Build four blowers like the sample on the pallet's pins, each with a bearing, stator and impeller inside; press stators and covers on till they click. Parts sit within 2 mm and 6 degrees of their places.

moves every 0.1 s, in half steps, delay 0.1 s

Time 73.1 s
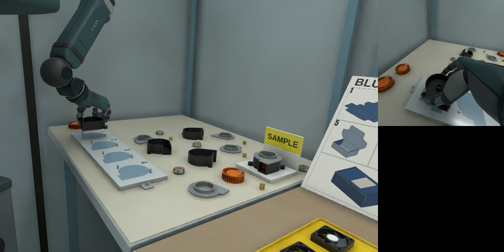C514 R425553471471582549586500551045t515505624i515586625m506545563e437439474

R496510508500498500500
hold
hold
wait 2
R498508501500500500500
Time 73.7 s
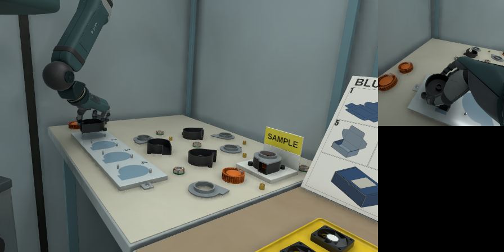C514 R424555472470582548585501553045t515505624i515586625m506545563e435440475

R500516503500498500500
R500520503
R500520500
R500518497
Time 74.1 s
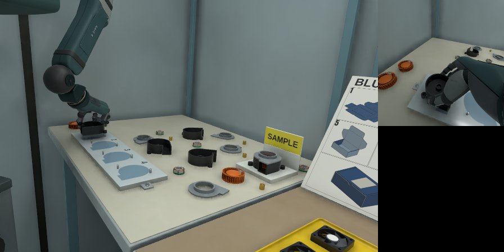C514 R424558473469582548585501553045t515505624i515586625m506545563e434442475

R502514499
R500508500
hold
hold
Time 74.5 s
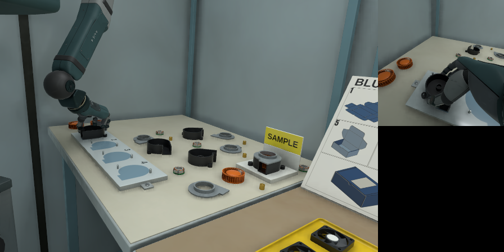C514 R424561473469582548585501553045t515505624i515586625m506545563e434445474

Rt500511500i501489500
Rt499500500i499500500
Rt500498500i500502500
Rt500496500i500504500
Rt500494500i500507500m500499503
Rm500499507
Rt500498500m500498507
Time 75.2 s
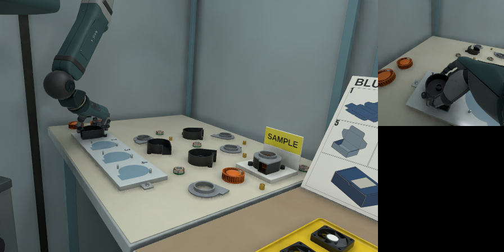C514 R424561473469582548585501553053t515501624i515591626m506544563e434445474

Rm500500506
Rm500500505
hold
hold
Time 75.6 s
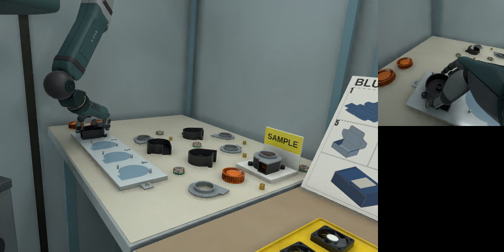C514 R424561473469582548585501553056t515498624i515595625m506543572e434445474

R503486500500500500500
R508468501500502500500
R529458506499508498500
R555456512499514498500
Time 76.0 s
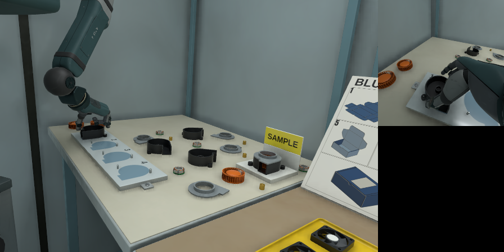C514 R425558473470582548585501552056t515498624i515595625m506543574e435442474

R580470519499520498500
R596490520497522500500
R601498521496522498500
R603498520496520498500
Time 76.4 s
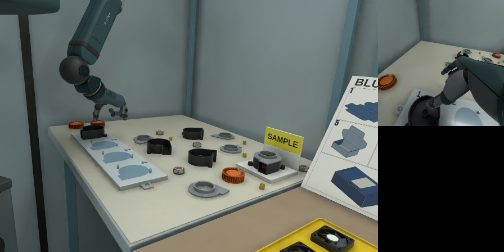C514 R441552477477583550591500540056t515498624i515595625m506543574e447430469

R604498521496520498500
R604498521497518500500
R604500519496516498500
R604498519498514497500
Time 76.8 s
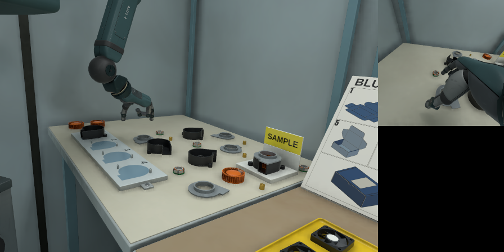C514 R463552482485585551596501527056t515498624i515595625m506543574e457423461

R603498520498512497500
R604498519496512498500
R604500519496510498500
R602502518497510500500
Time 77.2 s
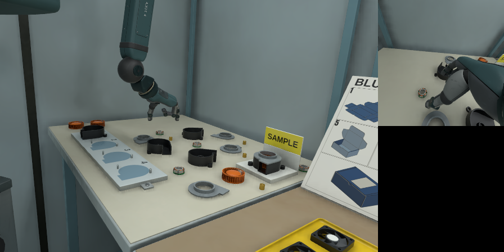C514 R485552487491586551598500518056t515498624i515595625m506543574e464420454

R590508516497508500500
R575514512497506500500
R552514507
R531512502499502498500
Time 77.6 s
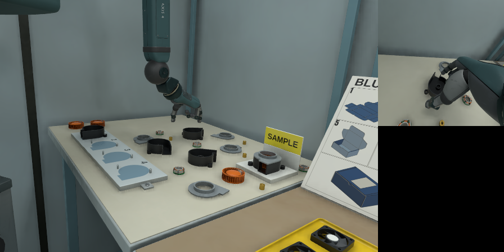C514 R505554491494587549599500512056t515498624i515595625m506543574e469423450

R514506500
hold
hold
hold
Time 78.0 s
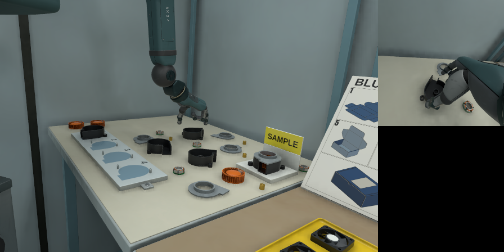C514 R509555492495587549599500511056t515498624i515595625m506543574e470425449

hold
R502508499503502500500
R502518499503504500500
R500530497503504500500
R500538497504504499500
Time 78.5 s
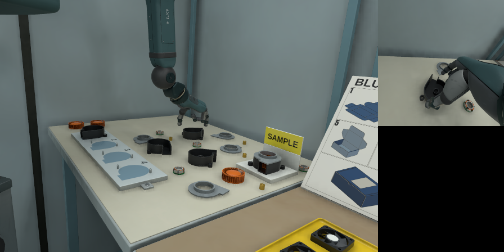C514 R509557492495587550600500510056t515498624i515595625m506543574e470427449

R502532499
R500520500500500500500
hold
R500502500
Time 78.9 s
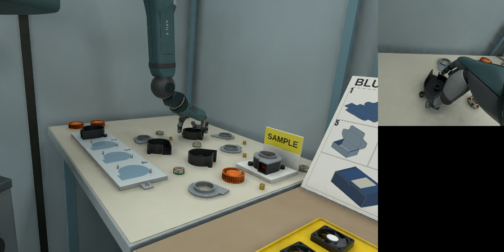C514 R509564492496586551600500508056t515498624i515595625m506543574e470434449

R502500499
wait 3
Rt500505500i500495500
hold
Rt500505500i500496500
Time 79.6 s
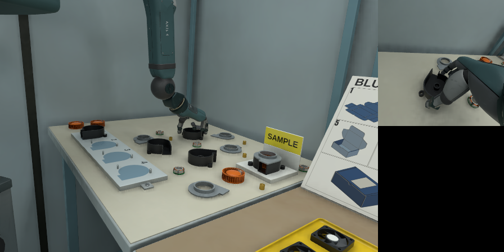C514 R509564491496586551600500508054t515500624i515593625m506543574e470434449

Rt500505500i500496500
Rt500505500i500496500
Rt500501500i500499500
Rt500503500i501497500m500500499
Rm500500497
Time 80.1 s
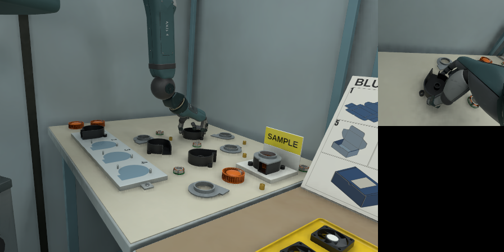C514 R509564491496586551600500508047t515504624i515589625m506543574e470434449

R500500500497498500500t500505500i500495500
R500500503492492499500m500500497
R501498504483486497500m500500497
R501498504478480496500
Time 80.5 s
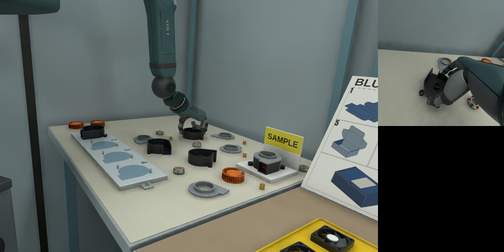C514 R509564492495588547599499512047t515505624i515589625m506543570e470434449

R501498504478480496500
R500498503483484497500
R500500500492490499500
R500500500
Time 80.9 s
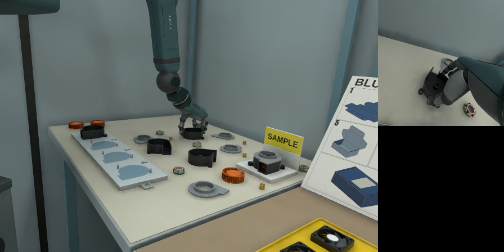C514 R509564492491594534597500525047t515505624i515589625m506543568e470431449

hold
R500500500500500500500
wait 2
Rt500510500i501490500
Rt500517500i501483500m500501499
Rt501523499i502478499m500501498
R500498500i502478499m500500497
R500484500t501523498i502477498m500500497
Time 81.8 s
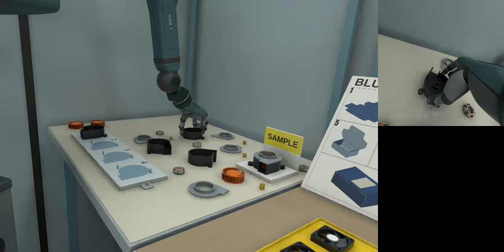C514 R509564492491594533597500526045t515506625i515588625m506544567e470431449

R500468500m500500497
R497448500497498500500m500501498
R494436499493492500500
R489440498482482498500
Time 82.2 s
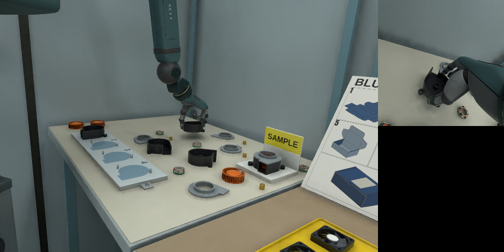C514 R509555491491594532596500527045t515506624i515588625m506545564e470424449

R482448496470470499500
R471452491461456501500
R463454487457446501500
R454472481455440503500
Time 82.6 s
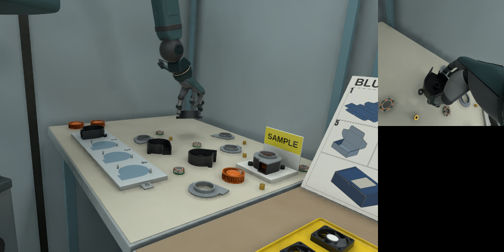C514 R504544489487599506586509551045t515506624i515588625m506545563e466409448

R448490478457438506500
R444500476459436508500
R443502475461434508500
R441504473465432510500
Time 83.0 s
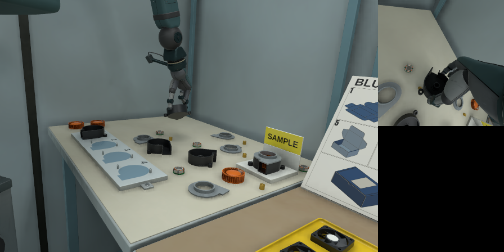C514 R493542482490595469553531579045t515506624i515588625m506545563e462402449

R441502473467432512500
R441502473471432514500t502523498i501477498m500500499
R441504473472432515500
R443504472474432519500
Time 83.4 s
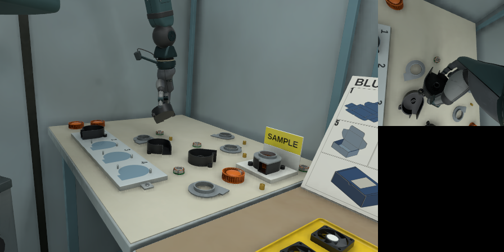C514 R481542475504584446506553584045t515506624i515588625m506545563e458401453

R443502469477432519500
R443502469478430521500
R443502469480430524500
R442502468481432526500
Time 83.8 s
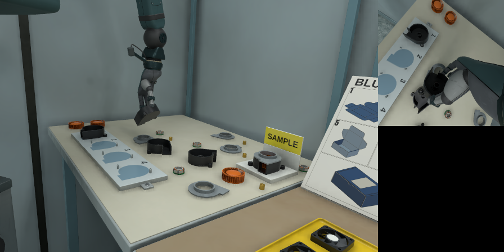C514 R469542468523577440457563564045t515506625i515587625m506545562e453401457

R444502466483434527500
R446500465484434529500
R447500464486434532500
R448500466486434535500
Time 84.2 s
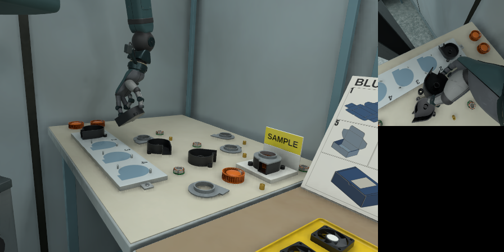C514 R457542461537576447421556524045t515506625i515587625m506545562e448403462

R449500467487436537500
R451506466488438538500
R455514468488440541500
R465528476489446540500
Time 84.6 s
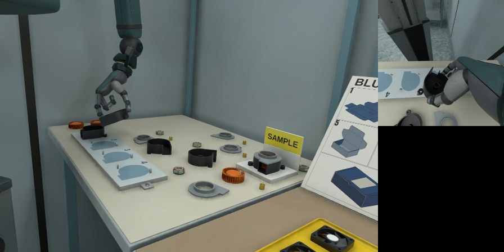C514 R446543454538582458408531477045t515506625i515587625m506545562e443406466

R476542480491456539500
R482542486493466532500
R487534489495476523500
R493526493498486514500
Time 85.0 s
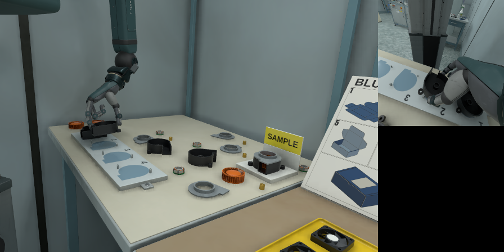C514 R440551451528589463415505448045t515506625i515587625m506545562e441417471

R496522498500492507500
R500514500
R500504500500500500500
hold
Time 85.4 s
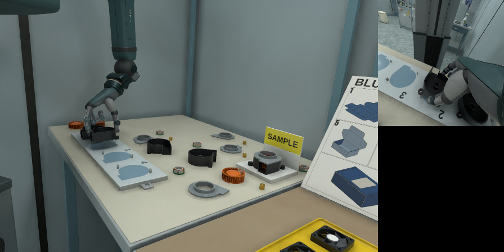C514 R439555450525590464418500443045t515506625i515587625m506545562e441423472

hold
hold
R500506500503500498500
R500514500505500497500
R500518500
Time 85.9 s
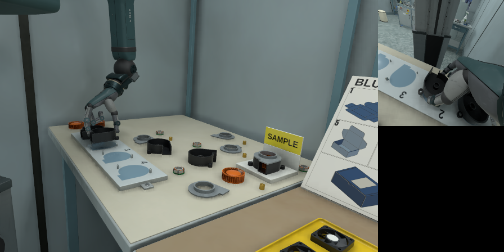C514 R439556450526590465417502444045t515506625i515587625m506545562e441423472

R500520500502500499500
R500520500
R499516498
R500510497
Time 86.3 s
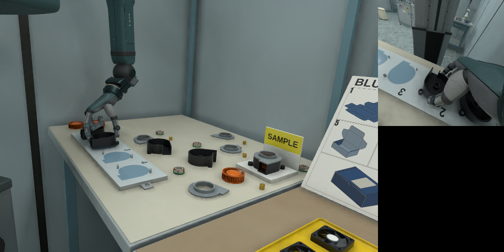C514 R439560450526590466417503444045t515506624i514587625m506545562e440426472

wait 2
Rt501517499i502483499
Rt500506500i500494500
Rt500499500i500501500
Rt500497500i500503500
